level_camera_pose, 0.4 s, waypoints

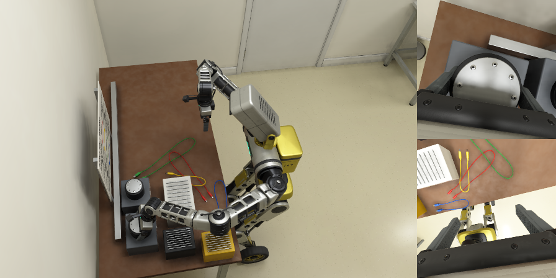R 38 1327 1074, 0 100 0, -15 0 99, 110. L -249 1582 634, -39 92 -8, -20 0 98, 102. Base. Camera 1704, 4 81 58, 100 -5 0
R509832518500600500485500599110 L438896408461592492480500598102 B500500500

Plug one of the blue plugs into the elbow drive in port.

R510831519500600500484500599110 L437892410459591492481500598085
